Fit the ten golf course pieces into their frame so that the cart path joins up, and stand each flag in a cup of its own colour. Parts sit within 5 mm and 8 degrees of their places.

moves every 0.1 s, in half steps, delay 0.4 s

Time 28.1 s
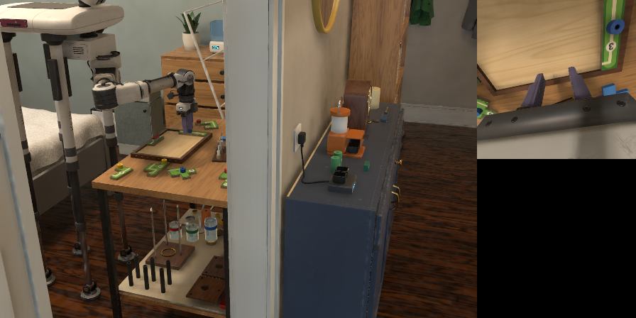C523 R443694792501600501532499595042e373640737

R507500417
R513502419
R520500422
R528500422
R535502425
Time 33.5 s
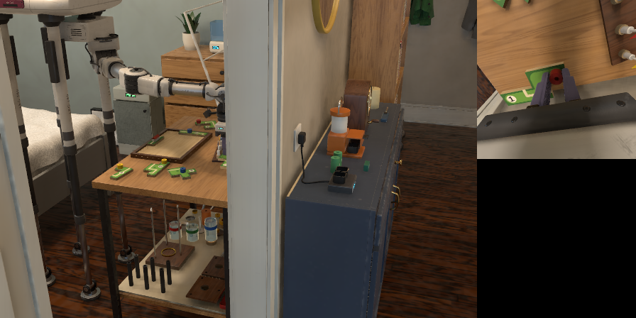C523 R486689717501600500532499595021e402628749

hold
hold
R492500504500496500500
R483500510500490500500
R471500514500484500500
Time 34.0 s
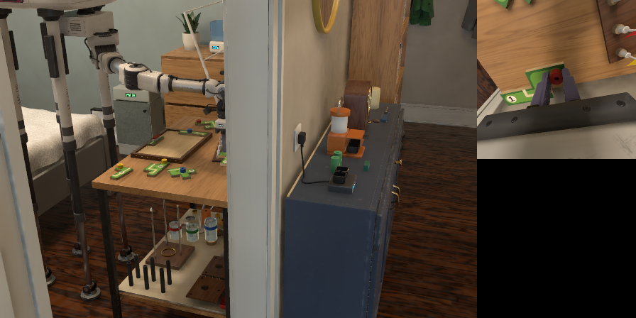C523 R487687717501600500532499595021e402624749

R460498519500478500500
R446500526500470500500
R436500533502464501500
R430502534502460501500e423498471
R432500535502460501500e427494476
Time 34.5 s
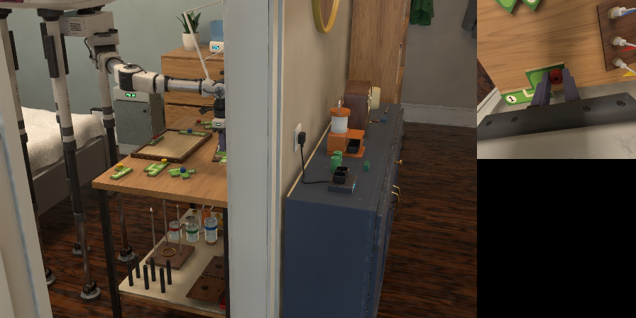C523 R482687719501600500524500597021e397624746

R433500534502462501500e430496481
R436500536502462501500e433498485
R439500535500460500500
R442500535500460500500
R448498537502462501500
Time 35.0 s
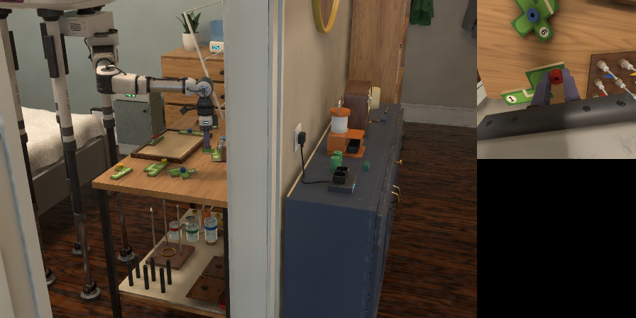C523 R466687728501600500491500600021e377625738

R452498537500462503500
R458500536499460502500
R462500537500460500500e467494499
R465502536502462501500e471494499
R467502538502462501500e471494499
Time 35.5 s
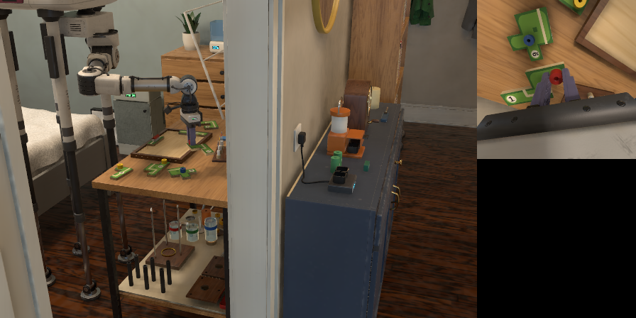C523 R451687737501600501458500591021e361625736

R468504539500462500500
R472504537500462500500
R477504537500462500500
R477504540500462500500
R478504538500462500500
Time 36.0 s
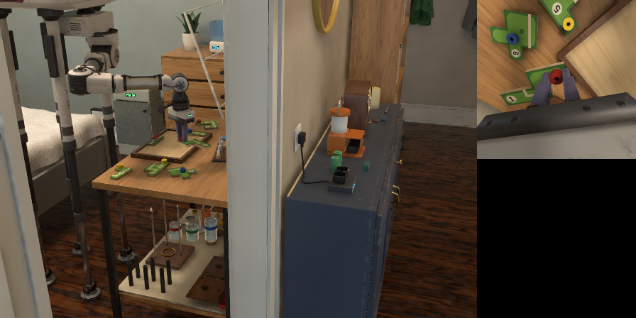C523 R442688747500600501429499570021e352624735

R478504538502460501500
R481504538502460501500e493494500
R483502539500462500500
R485504539500462500500
R485504539500462500500
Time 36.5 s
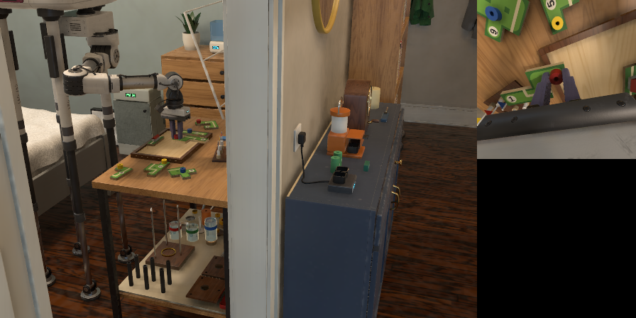C523 R436689757500600501409500542021e348624735

R485506539500462500500
R485504539500462500500
R486504541502462501500
R486504541502462501500e506494499
R485504539500460500500
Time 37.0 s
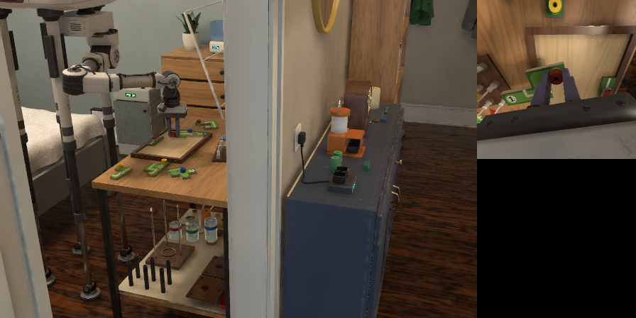C523 R431690768500600501400500507021e347624736

R485502539500460500500
R484504540500462500500
R486504541500462500500
R486502541501462498500
R486502541501462498500
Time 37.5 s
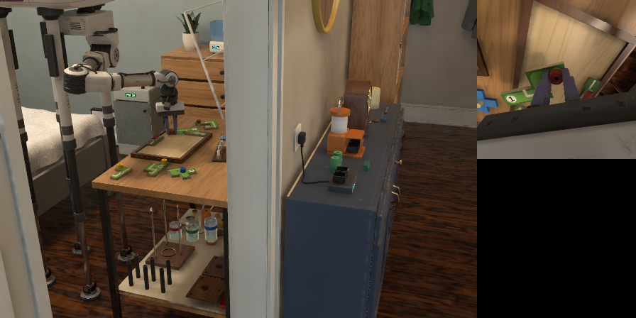C523 R428691778499600501404499472021e348623735

R485504539500462500500
R487504537502462501500
R485504539502462501500
R485504539500462500500
R485504539500460500500
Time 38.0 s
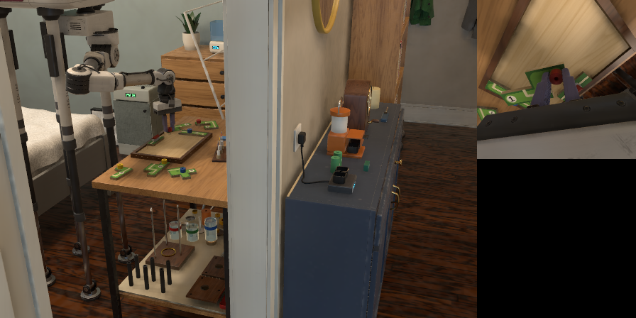C523 R424692789500600500419500441021e350623735

R488504538500460500500
R487504537500464500500
R487506537500466500500
R489520529500474500500
R494532523500482500500
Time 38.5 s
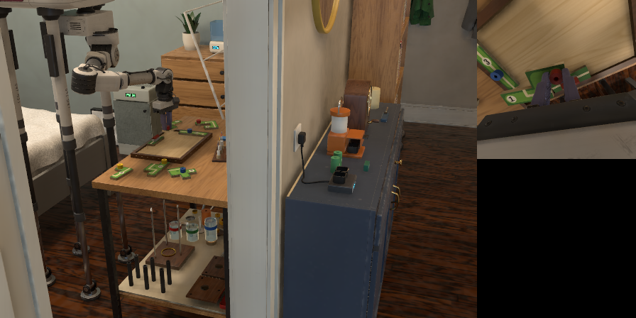C523 R420693799499600500445500417021e356623735

R496538512502490501500
R499534504
R500526500
R498516499
hold
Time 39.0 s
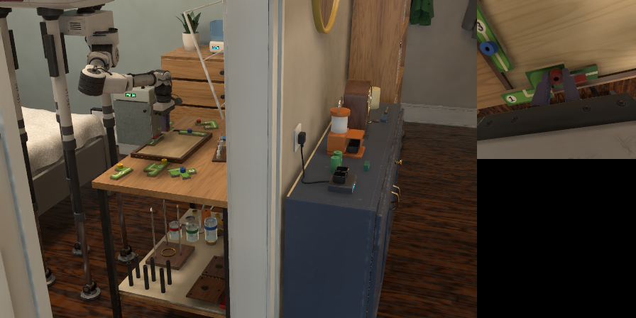C523 R417698807499600500466499406021e362625736

hold
R500500500
hold
hold
R500500503
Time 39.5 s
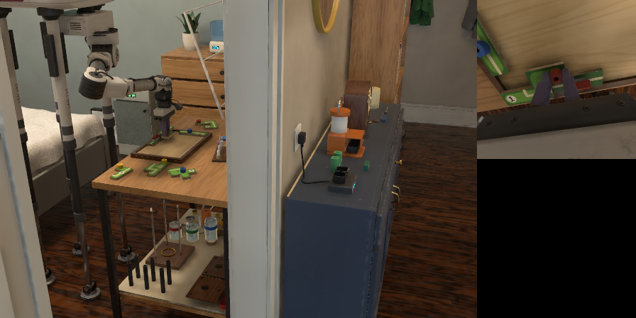C523 R417703807498600500467500406021e363628736

R500502503
R500504500
R500506500
R500506500
R500504500
R500506500
R500506500
R499508502
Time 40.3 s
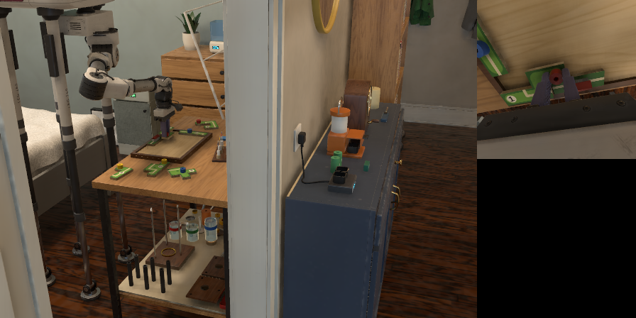C523 R417704807498600500467500406021e363628736

R499508502
R499506502
R500504500
hold
R500502500
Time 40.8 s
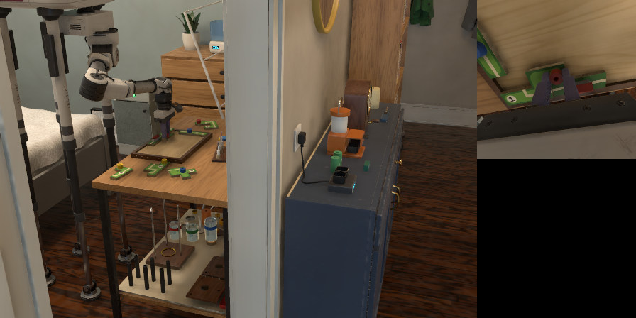C523 R417706808498600500467500406021e363629736

hold
hold
R500500500500500500521
hold
hold
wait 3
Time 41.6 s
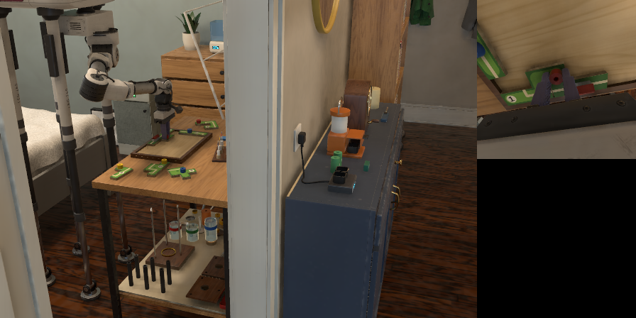C523 R417707808499600500467499406021e363630736

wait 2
R500490500
R500478500
R500464500
R503454500500502500500
R518454503500514500500
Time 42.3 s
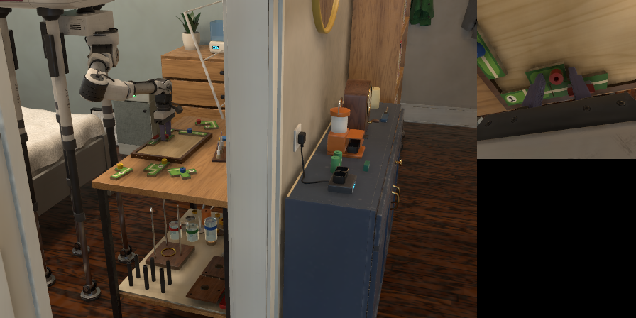C523 R417707808499600500467500406042e363630736

R531462507500526500500
R545478512500534500500
R551492511500536500500
R552500512500538500500
R551502511500538500500
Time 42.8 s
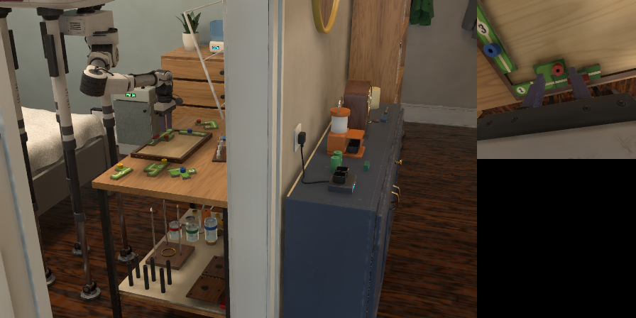C523 R419696808499600500461500408042e364626736

R550502513500538500500
R551502511500538500500
R551502511498538499500
R552502509498538499500
R552500509500538500500
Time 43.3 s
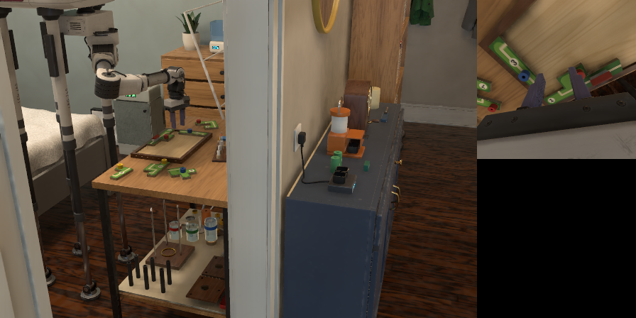C523 R432695811499600501433499426042e376629738

R552500509500538500500
R551500511501536498500
R550500513501536498500
R550502513500538500500e540504520
R551502514498538499500
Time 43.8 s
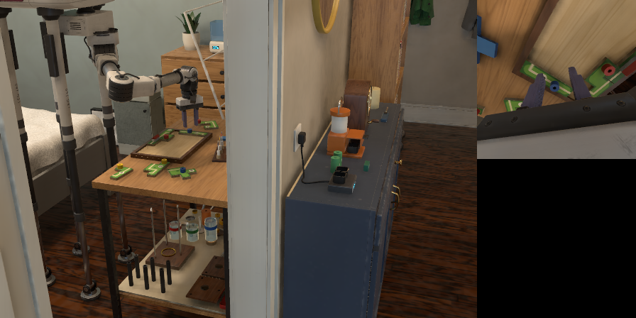C523 R446695813498600501412499453042e387633743

R552502512498538499500
R552502512500538500500
R552502512500538500500
R554500513501538498500
R554500513500538497500
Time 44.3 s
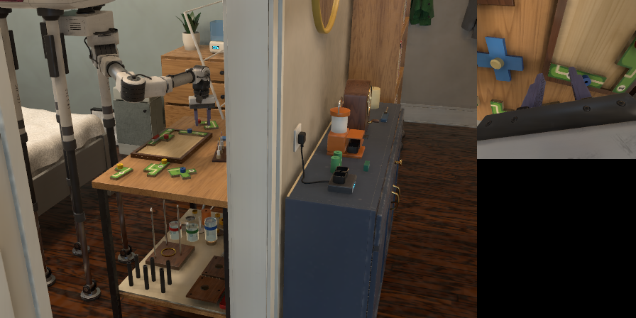C523 R459695816499600501401499486042e397635748

R552500512500538500500
R550498513500536500500e535496530
R550498513500536500500e534494528
R551498514500538497500
R551500514500538500500
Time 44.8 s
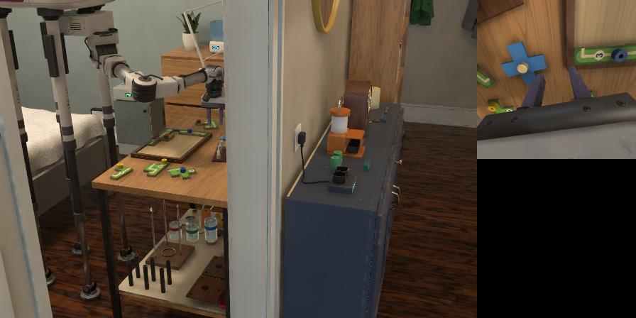C523 R473696819500600501402500520042e407637755

R551500511500538500500
R549500510500538500500
R549500510500538497500
R550500513500538497500
R550500513500538500500e531492536
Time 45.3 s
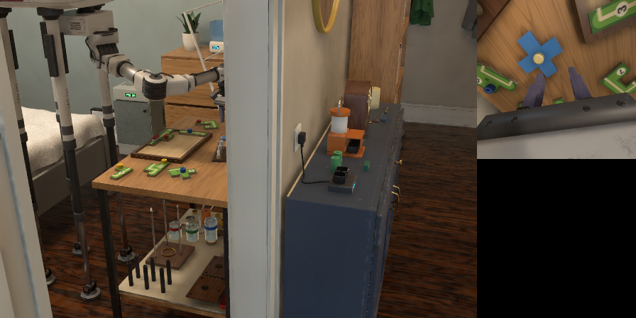C523 R487695822499600501414499552042e416637763

R551500511500538500500
R552500509498538499500
R551500511498538499500
R551500511501536498500
R551500511501536498500
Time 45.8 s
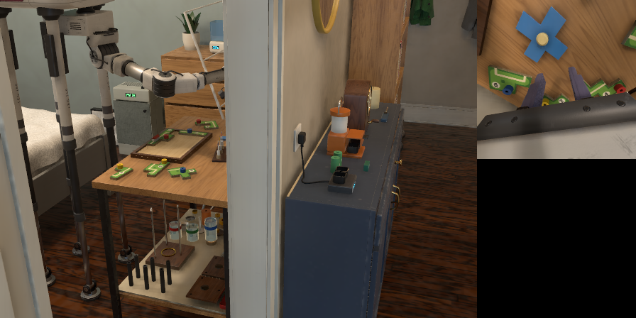C523 R499695825500600501437499578042e424637772

R551502511500538500500
R552500512498538499500
R552502512498538499500
R552504512500538497500
R550514513501536498500
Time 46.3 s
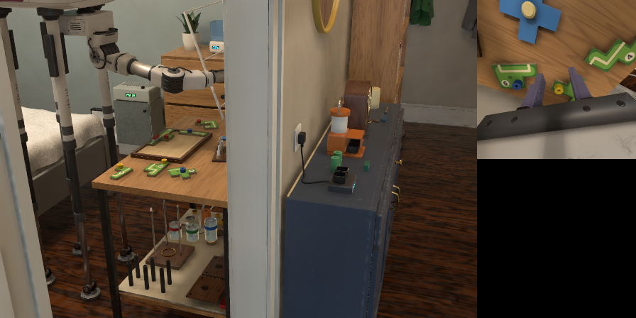C523 R513695827500600501467499594042e432636784

R544528511500530500500
R528542505498520499500
R513550502
R504546498
R500536500
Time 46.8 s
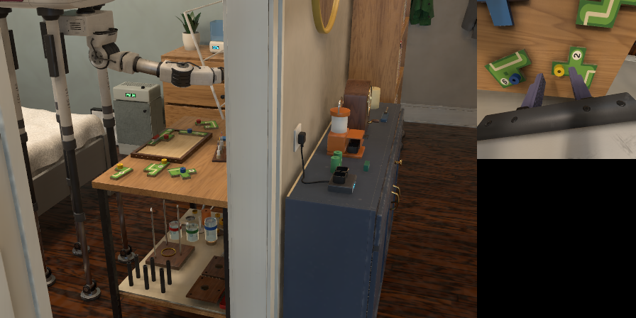C523 R526698830500600501500499600042e439634801

R499524502
R497514500
R498508499
hold
hold
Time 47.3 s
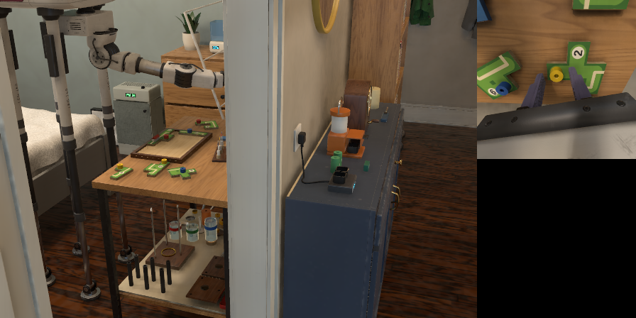C523 R528708831501600500506500600042e441638810

hold
R500498500500500500460
R500500500500500500460
R500500500500500500460
hold
R500500500500500500464
hold
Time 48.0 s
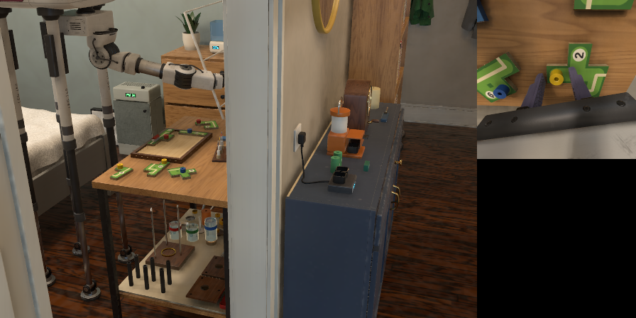C523 R528710831501600500506500600042e441639810

hold
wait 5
R501490498e502488497
R501478498
R501462498
R497450500
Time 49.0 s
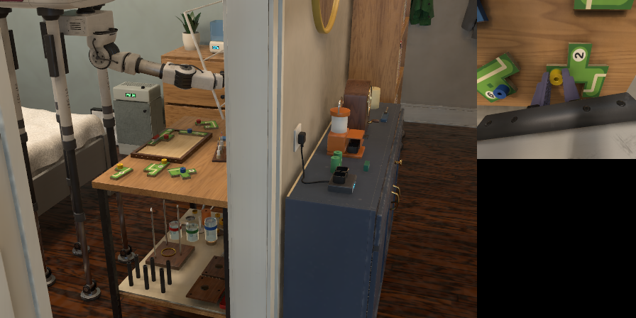C523 R528710831501600500506500600020e441639810

R482444497502490501500
R461448493502480501500
R439468489500470500500
R425488489500464500500e461510405
R419500487500462503500e458512413
